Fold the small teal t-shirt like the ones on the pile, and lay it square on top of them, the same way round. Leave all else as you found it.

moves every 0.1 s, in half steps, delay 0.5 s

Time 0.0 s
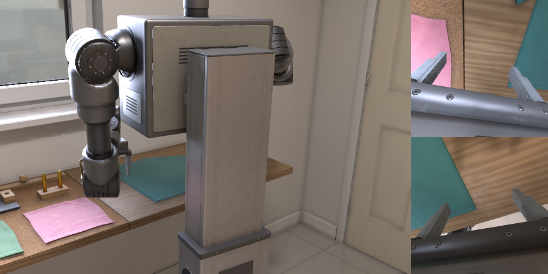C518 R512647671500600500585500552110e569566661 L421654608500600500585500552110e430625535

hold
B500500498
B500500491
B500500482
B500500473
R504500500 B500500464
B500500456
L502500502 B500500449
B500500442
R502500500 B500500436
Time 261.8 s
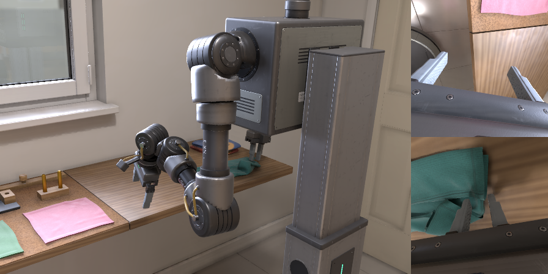C518 R556669700489599492579514560033e605559685 L452649566479593531462463585107e508628494

R494468499505500493500
R492470497503500494500
R492474497503500494503
R490478497504500496500
R492480499504500496500
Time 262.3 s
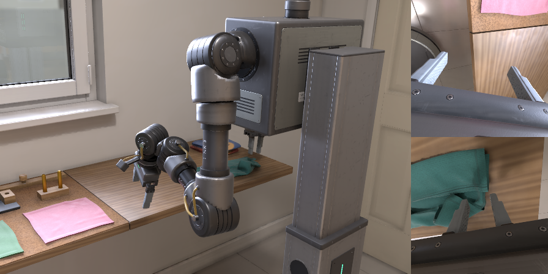C518 R555661700494600496580508560037e605554686 L452649566479593531462463585107e508628494

hold
R498494498
hold
hold
hold
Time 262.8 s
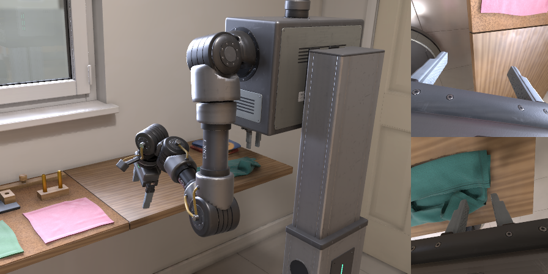C518 R553654700498600499580502560040e602548687 L452649566479593531462463585107e508627495

R491504493500504500503
R482506486500508500500
R476510480500510500500
R476512482500512500494
R478516482500512500500
R478516482500514500492
R478516482500514500500
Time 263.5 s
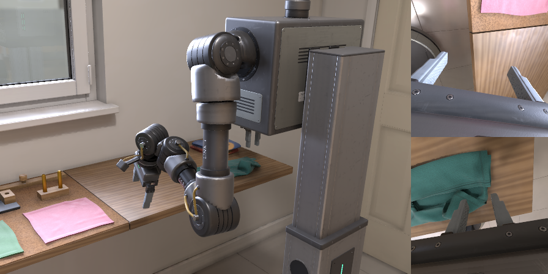C518 R553653699499600500580501559040e601548687 L452649566479593531462463585107e508627495

R478518482500514500500
R480520482500514498500
R482522484500516500497
R482522484500516500507
R487522487500516500500e481514494
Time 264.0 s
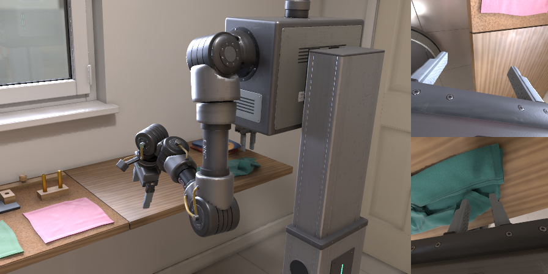C518 R547656695499600500586501551035e596551686 L452649566479593531462463585107e508627495

R489522491500514500500
R493524493500512500497
R493524495500512500500
R495522494500512500496
R496522496500512500500
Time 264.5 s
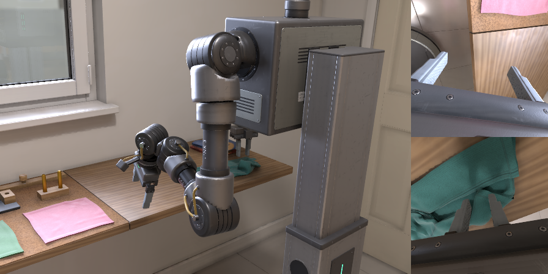C518 R542662690500600500592500539032e591556685 L452649566479593531462463585107e508627495

R498522498500510500500
R500514500502506500500
hold
hold
hold
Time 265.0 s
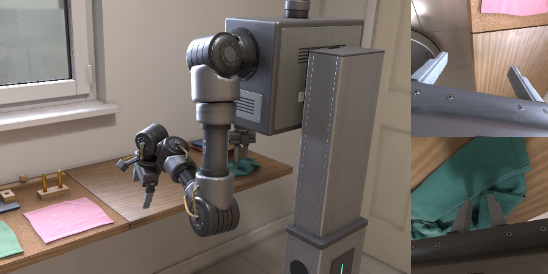C518 R540667689500600499596500529028e588560683 L452649566479593531462463585107e508628495

hold
hold
hold
R500502500498502500500
hold
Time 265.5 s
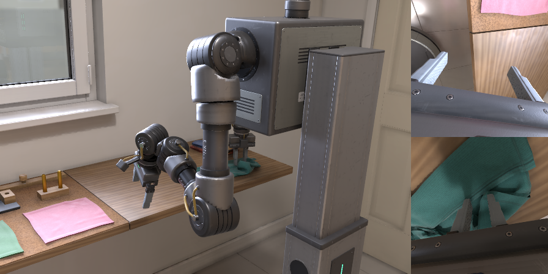C518 R540670689500600500597500524028e587563682 L452649566479593531462463585107e508628495

R500504498
hold
R498504500
hold
R500502500
R500502500
R500504500
hold
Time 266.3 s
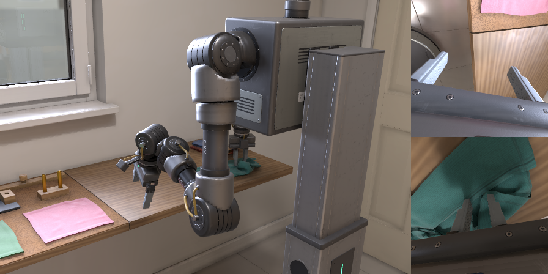C518 R540671688500600499597500523028e587563682 L452649566479593531462463585107e508628495

R500502500
R500502500
R500504500500500502506
R504502500
R506500501500498500512
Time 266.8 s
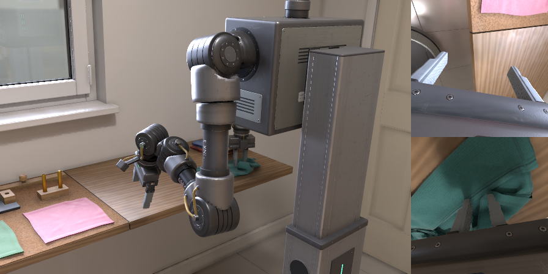C518 R539672689500600499597500523028e586564682 L452649566479593531462463585107e508628495

R508498501
R508498503500498500506
R508498503
R506500503500498500505
R506502501
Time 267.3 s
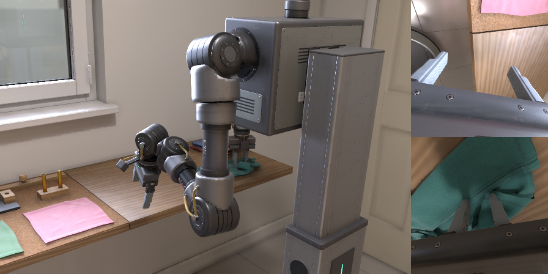C518 R540672688499600499597501523040e587564682 L452649566479593531462463585107e508628495

R506504501500500500506
R508504501500500500500
R506502501500498500506
R508502501
R506504501500498500506
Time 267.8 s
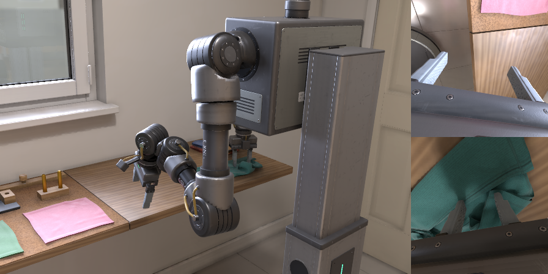C518 R541672689500600499597500525051e589564682 L452649566479593531462463585107e508628495

R508504501
R508504501500500500505
R508502503500500500500
R506502503500498500500
hold
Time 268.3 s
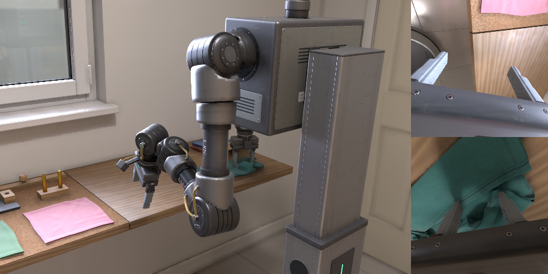C518 R543673690500600499597500526069e590564682 L452649566479593531462463585107e508628495

hold
R502502500
hold
hold
hold
